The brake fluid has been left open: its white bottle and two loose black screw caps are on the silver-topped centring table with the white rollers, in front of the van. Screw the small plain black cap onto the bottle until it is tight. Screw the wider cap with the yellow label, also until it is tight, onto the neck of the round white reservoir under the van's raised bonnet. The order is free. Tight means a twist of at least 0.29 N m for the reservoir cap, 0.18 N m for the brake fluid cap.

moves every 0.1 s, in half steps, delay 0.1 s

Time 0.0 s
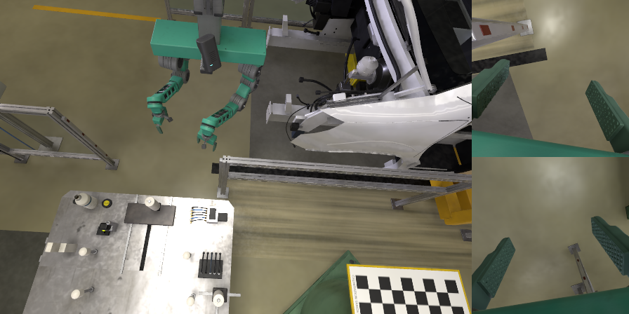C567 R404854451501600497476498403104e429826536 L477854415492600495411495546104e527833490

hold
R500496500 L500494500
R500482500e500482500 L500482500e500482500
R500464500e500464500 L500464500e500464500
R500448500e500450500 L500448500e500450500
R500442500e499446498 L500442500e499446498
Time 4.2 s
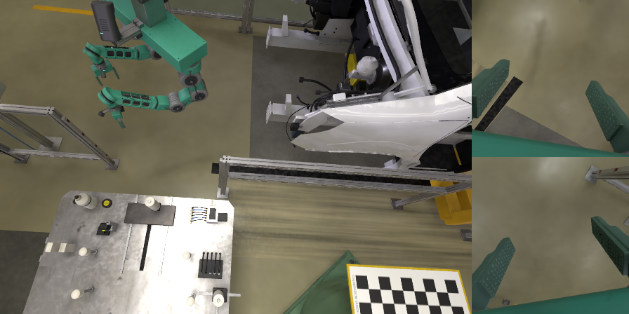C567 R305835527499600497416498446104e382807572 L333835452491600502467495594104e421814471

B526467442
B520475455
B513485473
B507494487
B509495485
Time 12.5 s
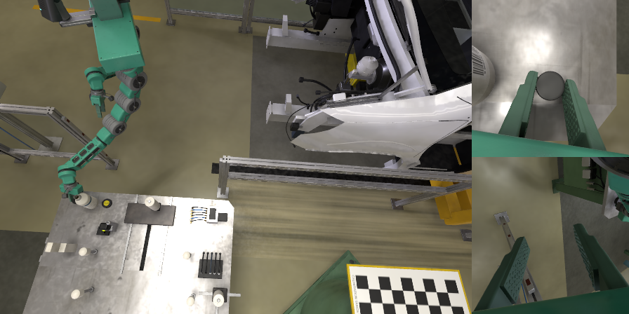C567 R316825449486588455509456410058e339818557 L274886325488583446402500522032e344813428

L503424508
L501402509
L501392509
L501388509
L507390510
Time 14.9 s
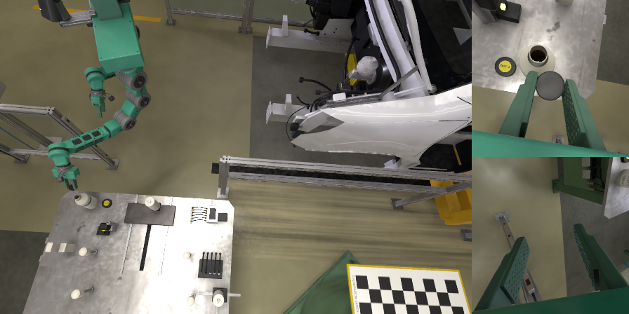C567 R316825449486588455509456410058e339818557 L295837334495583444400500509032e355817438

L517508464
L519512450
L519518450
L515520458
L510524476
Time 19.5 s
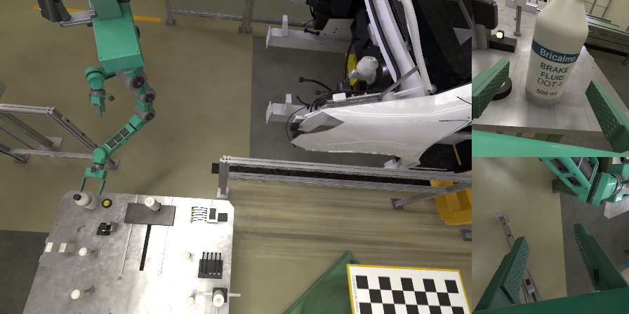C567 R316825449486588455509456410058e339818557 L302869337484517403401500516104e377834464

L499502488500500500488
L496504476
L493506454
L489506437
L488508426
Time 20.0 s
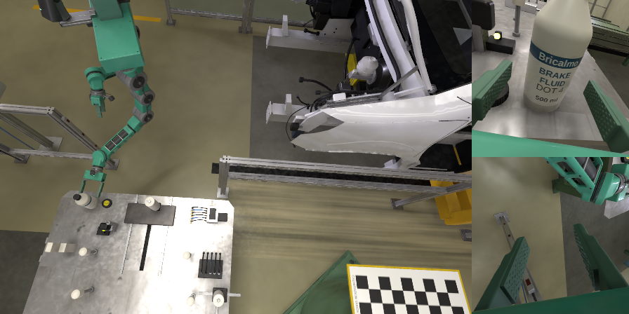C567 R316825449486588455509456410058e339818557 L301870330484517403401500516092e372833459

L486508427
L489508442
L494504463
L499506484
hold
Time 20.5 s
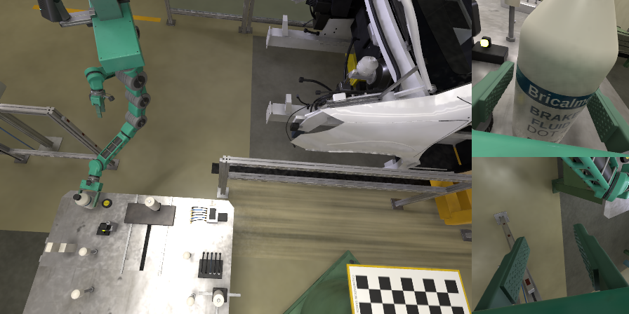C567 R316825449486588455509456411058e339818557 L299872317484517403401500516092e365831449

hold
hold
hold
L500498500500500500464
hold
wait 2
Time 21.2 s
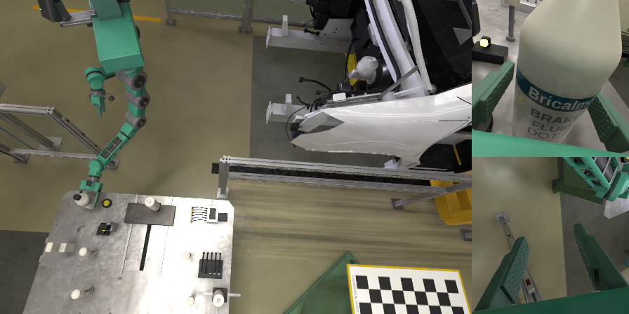C567 R316825449486588455509456410058e339818557 L299872317484517403401500516084e365831449

hold
hold
hold
hold
hold
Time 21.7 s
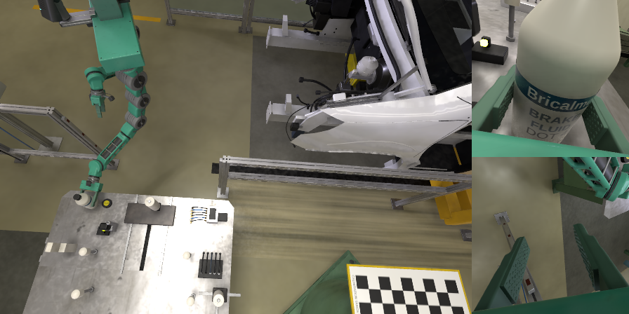C567 R316825449486588455509456410058e339818557 L299872317484517403401500516071e365831449

hold
hold
L501494502
L501486504
L501470509
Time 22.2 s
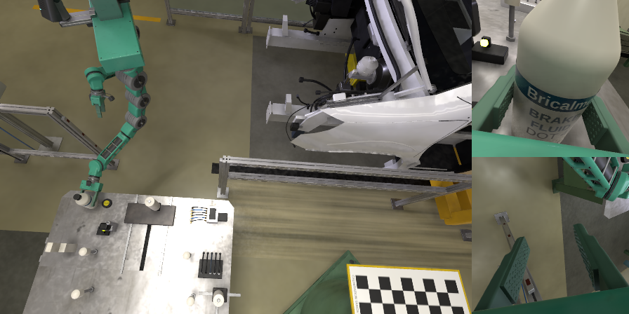C567 R316825449486588455509456410058e339818557 L299871318484518403401500516071e366831450

L498456508
L500458507
L501468504
L499482503
hold
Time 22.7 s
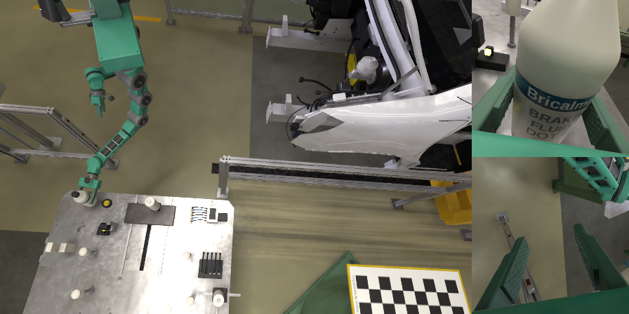C567 R316825449486589456509456410058e339818557 L299864320484518403401500516071e368832453

hold
hold
hold
hold
hold
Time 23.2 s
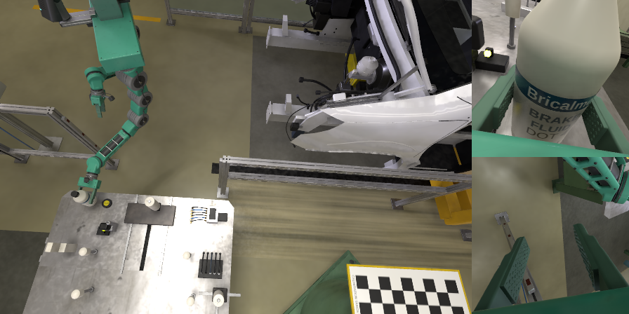C567 R316825449486588455509456410058e339818557 L299864320484518403401500516071e368832453

L501496497
hold
hold
hold
L501498512500502500500
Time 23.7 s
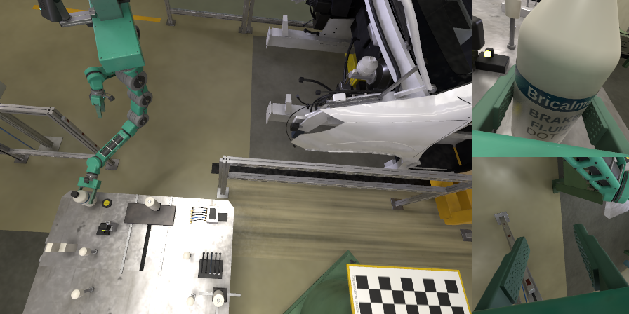C567 R316825449486588455509456410058e339818557 L299864320484518403401500516071e368832453

L504498527
L507500553500506500500
L511502577500508500500
L516504601500510500500
L517502614498510501500
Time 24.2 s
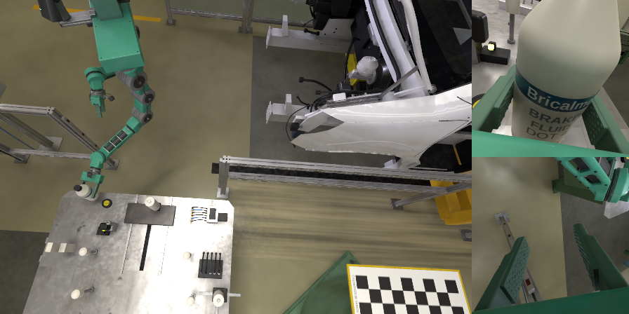C567 R316825449486589456509456410058e339818557 L301864334479518404402500521071e377833464

L518502619498512501500
L518502619498512501500
R500502493502500499500 L519504620500510500500
R501506484506500498500 L519508620500510500500
R500510468514500495500 L518510619497510499500
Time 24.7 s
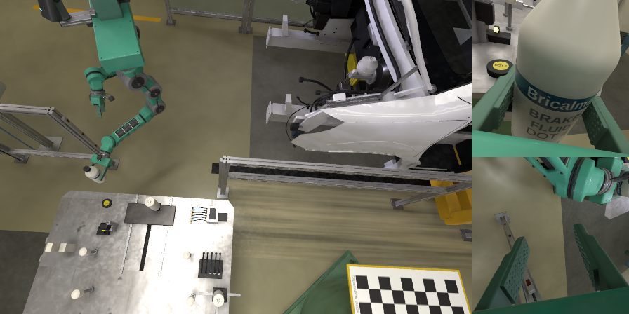C567 R316826448487589457508458410058e338818555 L306866364471518406405500530071e396831481

R502514453520500494500 L518512619497508499500
R503520440528500491500 L518514619498508501500
R504524432532500490500 L518512619500508500500
R504524427535500491500 L520514617500508500500
R504522427535500491500 L519514616498508501500
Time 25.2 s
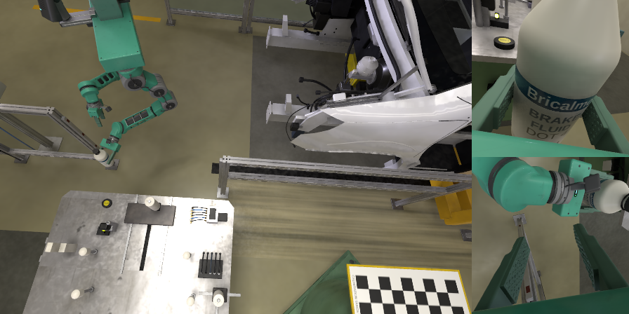C567 R317831434493598479506480402058e335805534 L311869393465518408407500536071e416824481

R501520434532500490500e486408401 L517514607498508501500e538486460
R503516444525500490500e486412415 L514512595497508499500e539488425
R502510460517500493500 L510506568e520494438
R500506476509500496500 L507506546e507498457
R499504488 L502502521e501498480
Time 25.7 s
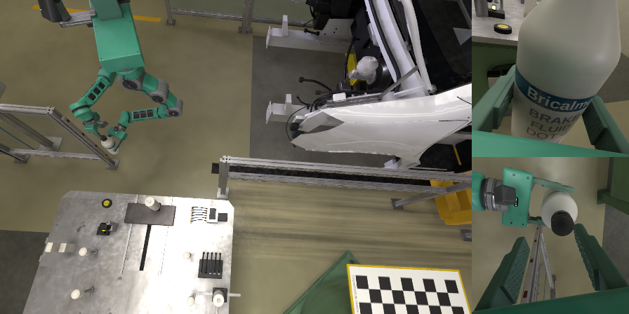C567 R317834422500600500505500400058e332787515 L314871413460517410408500540071e425821466

R499502496500500500500 L500502507e498500494
L498500501500500500500e500500500
L500498500e501500502
Le501500502
L500498500
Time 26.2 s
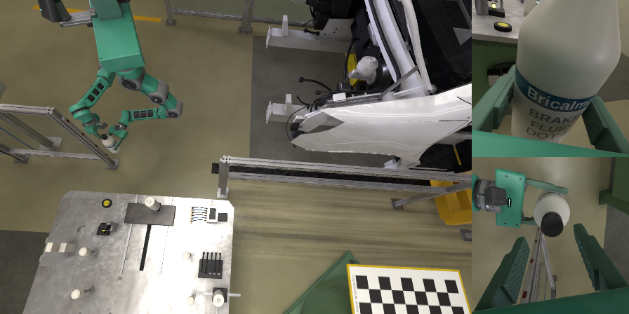C567 R317835422500600500505500400058e332786514 L314872414460517410408500540071e425821465

hold
hold
L498500501
hold
hold
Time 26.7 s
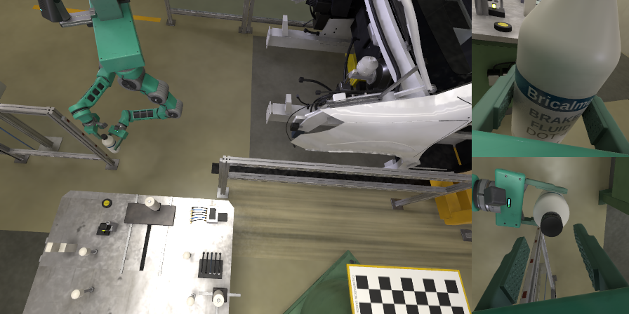C567 R317835422500600500505500400058e332787514 L314872414460517410409500540071e425822465

hold
R500512500500500500490
R499526498
R497548499
R496556498
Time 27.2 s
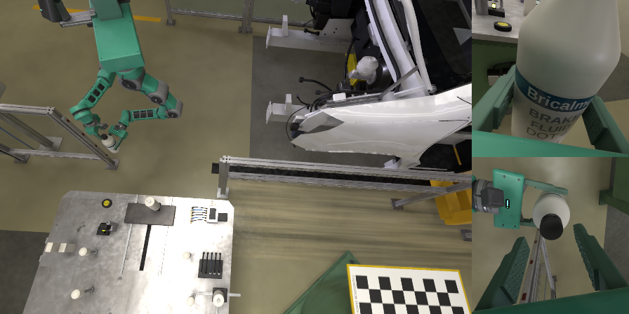C567 R317839422500600500505500400054e332788514 L314872414460517410408500540071e425822465

R499554498
R499538498
R500520500
hold
hold
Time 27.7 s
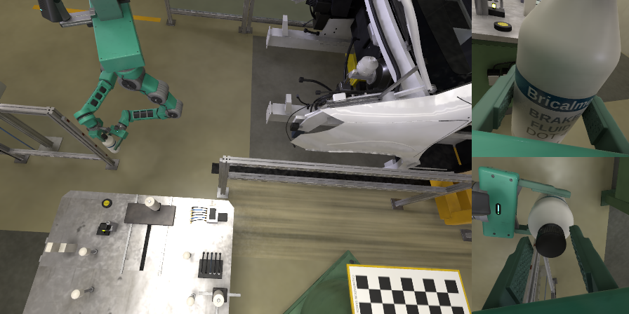C567 R317848422500600500505500400048e332792515 L314872414460517410409500540071e425822465

R501498497
hold
hold
R500500500500500500473
hold
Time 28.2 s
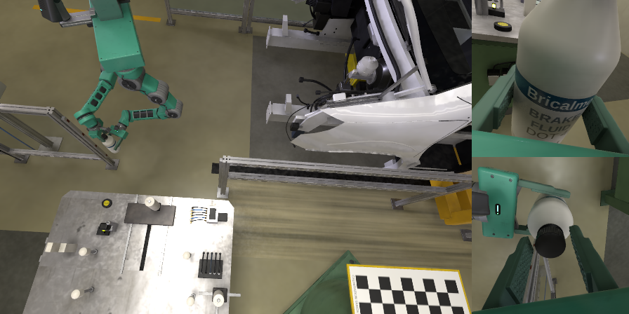C567 R317848422500600500505500400048e332791515 L314872414460517410408500540071e425822465

hold
hold
hold
hold
hold
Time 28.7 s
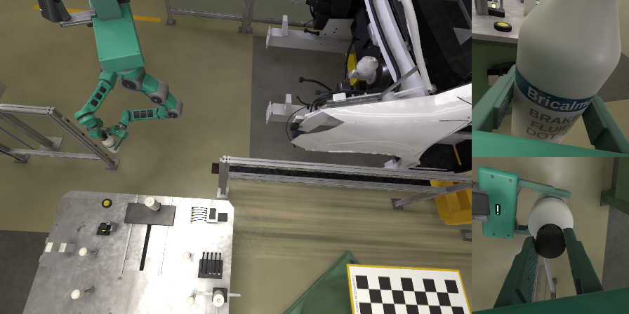C567 R317848422500600500505500400033e332791515 L314872414460517410409500540071e425822465

hold
hold
hold
R499500498500512500500
R499502498500534500500
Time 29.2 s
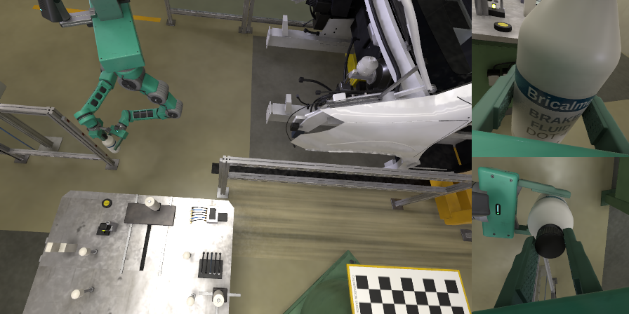C567 R317848422500600500503500400032e332791515 L314872414460517410409500540071e425822465

R499502498500564500500
R500502500500594500500
R500502500500614500500
R500502500500622500500
R499502498498624501500
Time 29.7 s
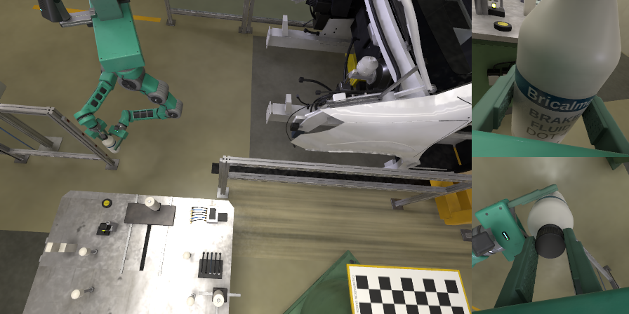C567 R317848422500600500433500426032e332793514 L314872414460518410409500540071e425822465

R499502498498624501500
R500502500500624500500
R499502498500624500500
R499502498500622500500
R499502498501622502500
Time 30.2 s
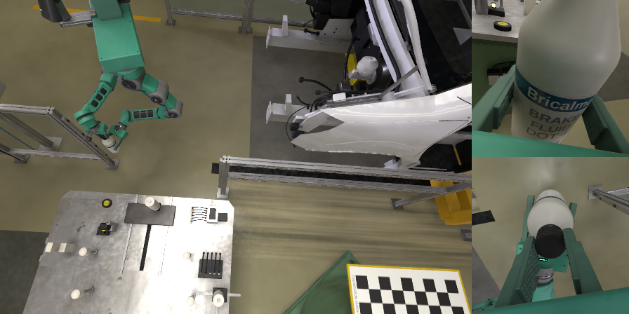C567 R317848422501600500402501519032e332796514 L314872414460518410409500540071e425822465

R497500499499622503500
R498502501499624503500
R498502501500624500500
R498502501500622500500
R497502499501622502500
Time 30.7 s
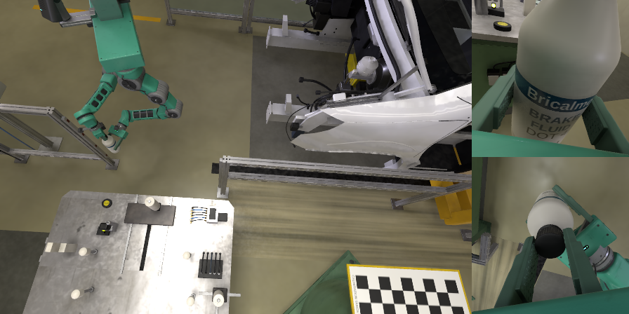C567 R317848422501600499466501594032e332798514 L314872414460518410409501541071e425822465

R499502498501622502500
R499502498503624501500
R498500501501624502500
R498500501501624502500
R498502501501624502500
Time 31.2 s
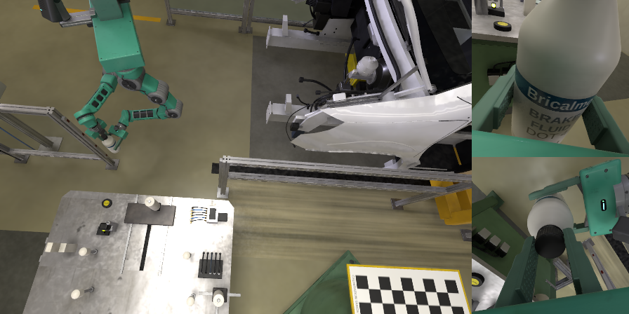C567 R317848422500600499563501578032e332800514 L314872414460517410409500540071e425822465

R500502500502624499500
R500502500502622499500
R500500500502610499500
R500500500502590499500
R500500500500560500500
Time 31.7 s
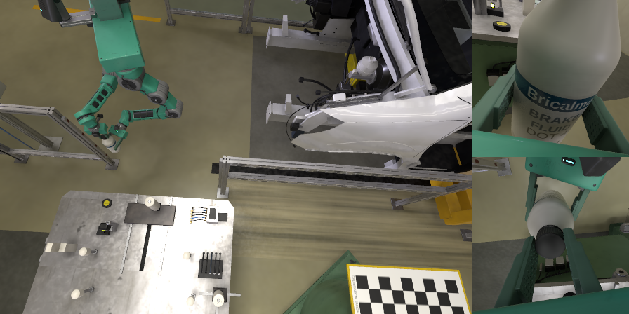C567 R317849422500600500600500497033e332800514 L314872415459518411409500542071e425821465

R500500500500532500500
hold
hold
hold
R500500500500506500530
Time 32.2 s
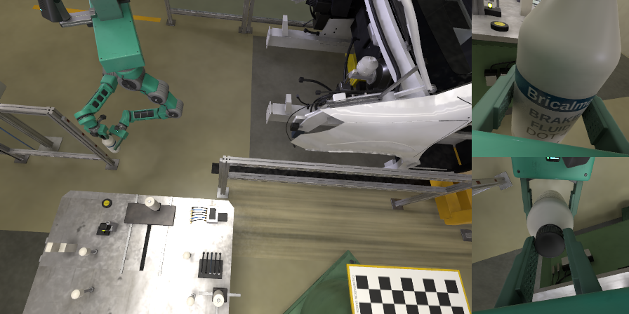C567 R317848422500600500599500486032e332800514 L314872415458517411410500543071e426821465

hold
hold
hold
hold
R497500499
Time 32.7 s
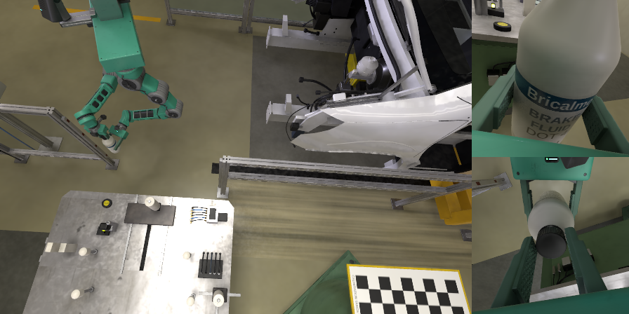C567 R317849422500600500599500484045e332800514 L314872414460517410408500540071e425822465

hold
hold
hold
hold
R500494500
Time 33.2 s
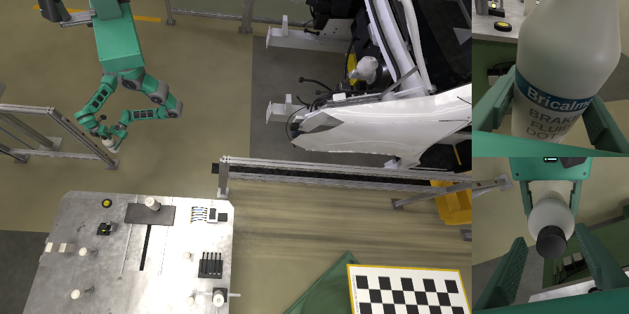C567 R317849422500600500599500483062e332800514 L314872414460517410408500540071e425822465

R502482499
R498460504500498500500
R492436510498494501500
R480426531499484503500 L498498497
R463434559500470507500 L498496489
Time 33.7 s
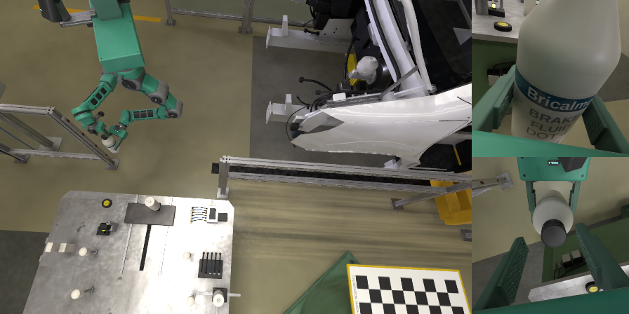C567 R315838424499600499599501487062e331799515 L314872414460517410409500540071e425822465

R448454587500460510500 L495494475
R441474601499452513500 L492492457500498500500
R439484605502450513500 L488492436500496500500
R437488606503448515500e499514590 L482490418500494500500e483510538
R436488604505450514500e502498595 L481486409500494500500e453522559
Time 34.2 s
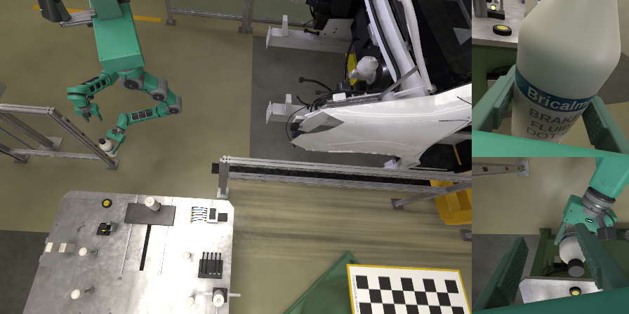C567 R302830447490599495596511525062e330808532 L312871402462518409408500539071e421823476

R435488607506450515500e507490599 L479484403500494500500e469516533
R437488606506450515500e509494595 L483486400500494500500e464516525
R437486606506450515500e512500591 L482486399498494501500e431526520
R437488606509450516500 L482488399500494500500e429528505
R435488607510450518500 L479486398500492500500e428528491
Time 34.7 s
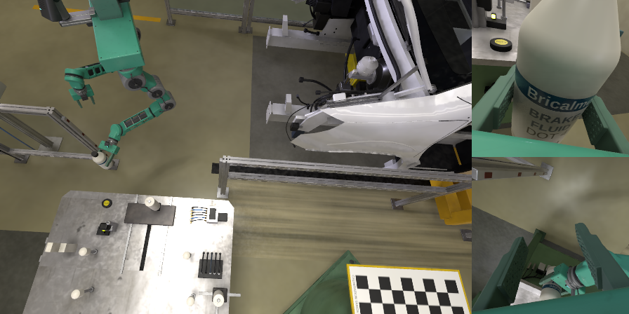C567 R287827473480598492576521562062e332808555 L307869378466517408406500535071e406830483

R436486604510450518500 L480486400500492500500e428522479
R435486607511450517500 L482488399500492500500e428520469
R437486606511450517500 L480490400500492500500e431516463
R437488606512452518500 L480490400500492500500e430514451
R437488606512452518500 L479492398500490500500e430508444
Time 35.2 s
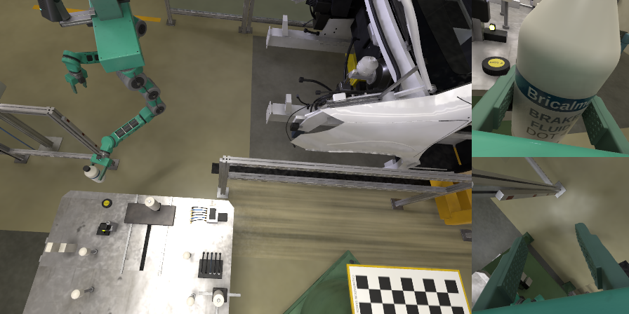C567 R272823498470595489541523588062e338810573 L302867354472518406404501529071e389834475

R437486606515452519500 L482494399501490502500
R436486604515452519500 L480494400501490502500
R436486604515454519500 L482496399500488500500
R437486606518454519500 L481498401500488500500
R437484606518456519500e525514512 L481502409498490501500e458490453
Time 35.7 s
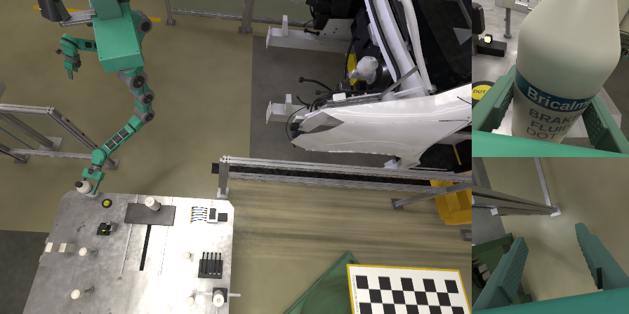C567 R256820524461591486500515599062e346810582 L298867330481518403402500520071e372834459

R441486601518458519500e517518503 L485508425498492501500e451484439
R446488591517462518500 L489520449
R455488572513470515500 L493522468
R471494549510478510500 L496522481
R485498527506488505500 L499514488
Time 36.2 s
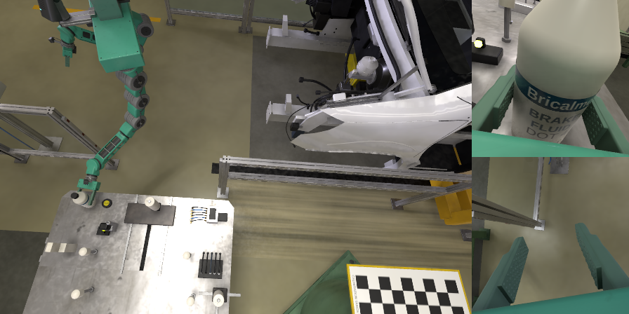C567 R245817543453587484470502595062e349813582 L296871318484517403401500516071e364831449

R493498512
L499502498
hold
hold
L500504500502500499517
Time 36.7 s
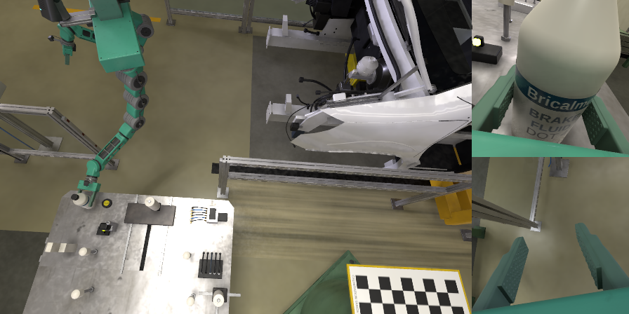C567 R244817545453587484468500595062e349813582 L295872317484517403401500516071e363831448

hold
hold
hold
hold
hold
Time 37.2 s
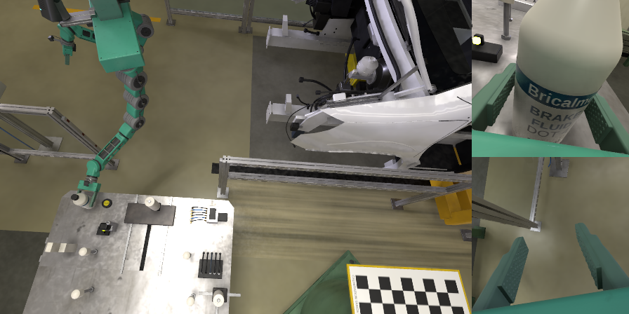C567 R244817545453587484468500595062e349813582 L295872317484518403401500516088e363831448

L499498503
L502500511
L504500524
L508500548
L512498571
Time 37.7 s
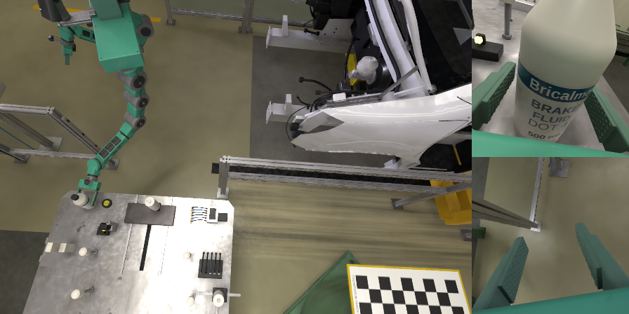C567 R244817545453587484468500595062e349813582 L296872322484518403401501516088e366832451

L522500592501498502500
L537504596506496501500
L566516569514490500500
L594530531521484498500
L601536499523480499500
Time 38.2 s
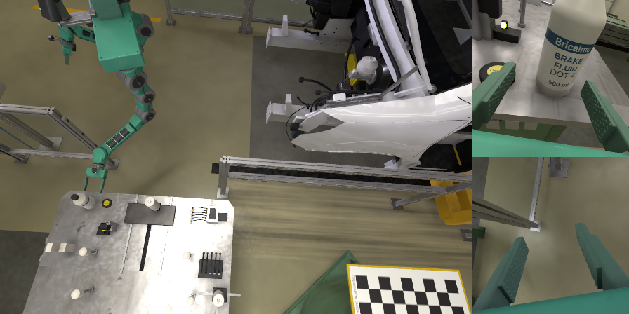C567 R244817545453587484468500595062e349813582 L308875340489526404401499511088e378835466

L590534490522482497500
L564526490516486499500
L542518493511490498500
L519508496
hold
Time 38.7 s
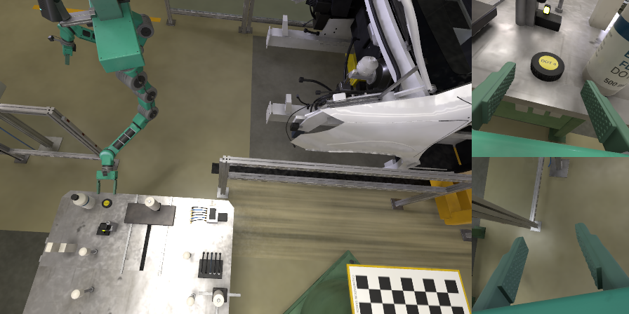C567 R244817545453587484468500595062e349813582 L323880338500537407400500500088e380834468

hold
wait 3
L502498499
hold
hold
hold
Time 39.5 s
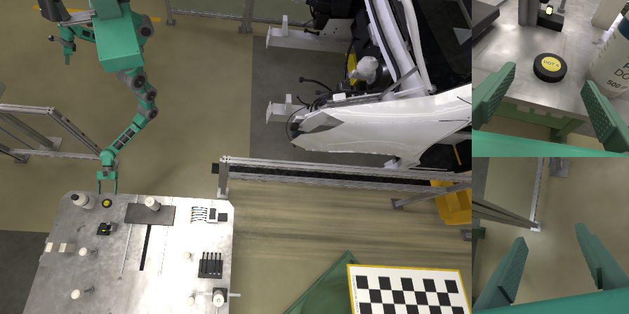C567 R244817545453587484468500595062e349813582 L323880338500537407400500500088e380834468

L500504490500500500484
L500508478
L500514461
L499518452
L500520447
L500520447
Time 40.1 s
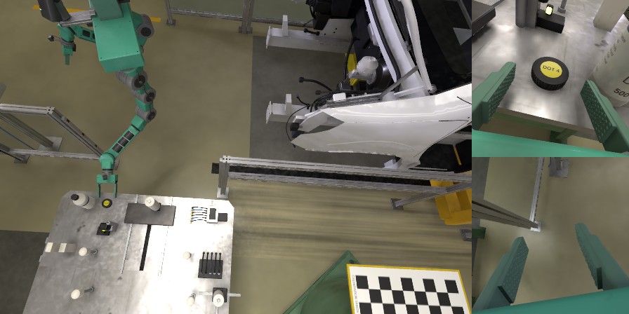C567 R244817545453587484468500595062e349813582 L323883330500537407400500500082e376834461

L501518456
L500512468
L499508484
L501504494
hold
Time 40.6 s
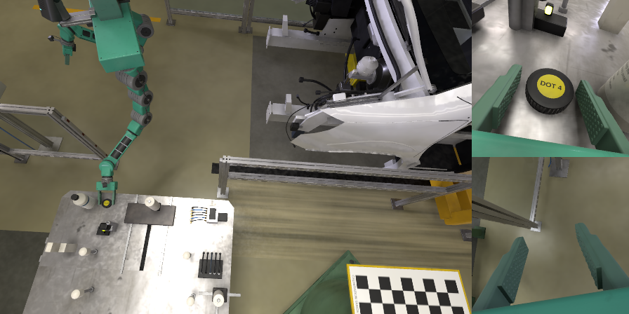C567 R244817545453587484468500595062e349813582 L323886321500537407400500500072e372833455

hold
hold
L500500500500500500473
hold
hold
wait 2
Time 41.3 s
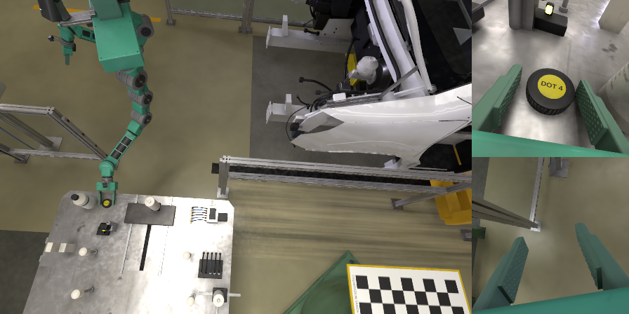C567 R244817545453587484468500595062e349813582 L323886322500537407400500500064e372833456

hold
hold
hold
hold
hold
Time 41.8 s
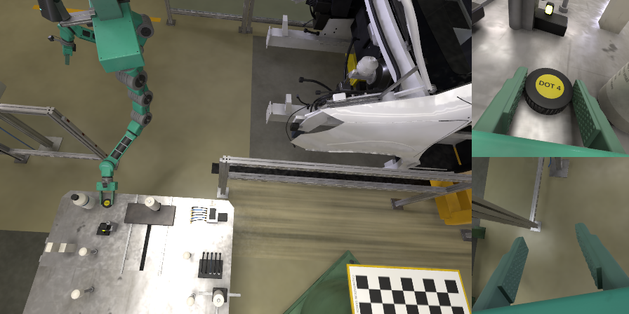C567 R244817545453587484468500595062e349813582 L323886322500537407400500500057e372833456

L498496501
L498486504
L498472508
L502456513
L500452514
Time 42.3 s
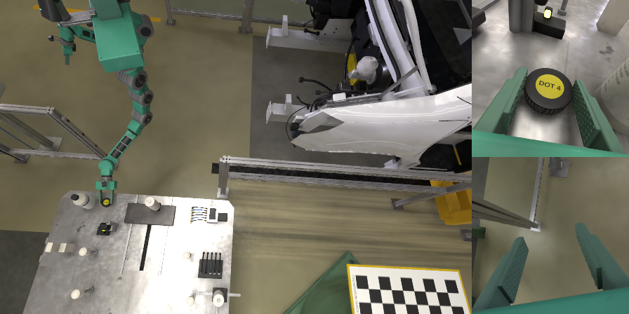C567 R244817545453587484468500595062e349813582 L323882323500537407400500500057e374833458

L501460512
L499476506
L501488502
hold
hold
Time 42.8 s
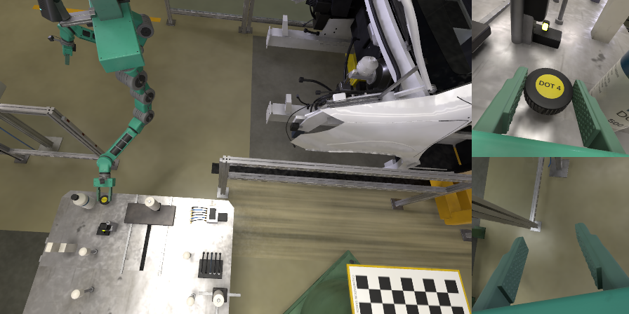C567 R244817545453587484468500595062e349813582 L323876325500537407400500500057e375833460

hold
L500490507
L500480517
L498460533
L496442547
L490416553501498502500
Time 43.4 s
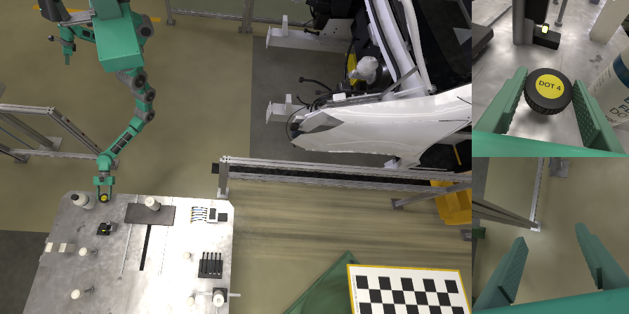C567 R244817545453587484468500595062e349813582 L323871329500537407400500500057e378833465

L486400551503496501500
L479390541504496499500
L473388531506496501500
L471386525506494501500
L470386523506494501500
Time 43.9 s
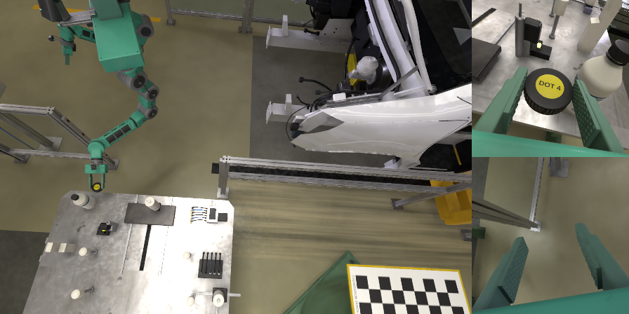C567 R244817545453587484468500595062e349813582 L318846340502540408400499498057e379832467

L470384523506494501500
L470384523506494501500
L470384523506494501500
L470386523506494501500
L470386523504494499500
